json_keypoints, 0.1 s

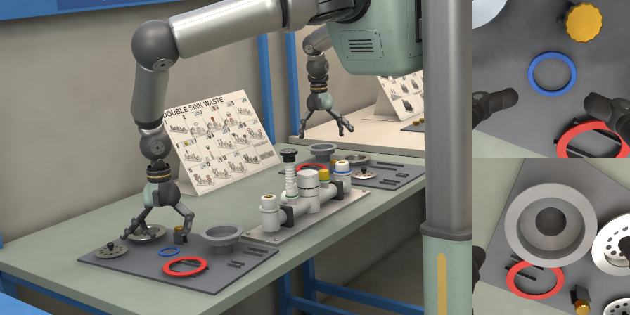R 603 -497 109, 0 0 -100, -84 -54 0, 120, tips 0 -70 145, 23 102 129, 0 68 147, -23 103 129. L 483 369 52, 0 0 -100, -85 -53 0, 54, tips 0 36 133, 23 -101 131, 0 -35 135, -23 -103 129. Base. Camera -706 1397 641, 65 -72 -25, -75 -65 -9
{"right": {"points": [603.4, -497.1, 228.6, 661.9, -459.0, 108.5, 544.5, -535.2, 108.7], "thumb": [0.0, -69.8, 144.9], "index": [23.0, 102.5, 129.2], "middle": [0.0, 67.9, 146.6], "ring": [-23.0, 102.8, 128.6]}, "left": {"points": [483.2, 368.9, 172.2, 451.8, 349.6, 52.2, 514.3, 388.7, 52.2], "thumb": [0.0, 36.4, 132.9], "index": [23.0, -100.5, 131.1], "middle": [0.0, -35.0, 134.8], "ring": [-23.0, -103.0, 128.6]}, "base": [0.0, 0.0, 0.000]}

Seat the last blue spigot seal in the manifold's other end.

{"right": {"points": [603.7, -496.8, 228.5, 662.2, -458.7, 108.4, 544.7, -534.9, 108.7], "thumb": [0.0, -69.7, 145.0], "middle": [0.0, 68.0, 146.8], "ring": [-23.0, 102.8, 129.0]}, "left": {"points": [482.9, 368.5, 167.4, 451.3, 349.1, 47.4, 514.3, 388.4, 47.4], "thumb": [0.0, 37.1, 133.6], "index": [23.0, -103.5, 128.1], "middle": [0.0, -35.5, 134.2], "ring": [-23.0, -103.4, 129.2]}, "base": [0.1, 0.0, 0.000]}
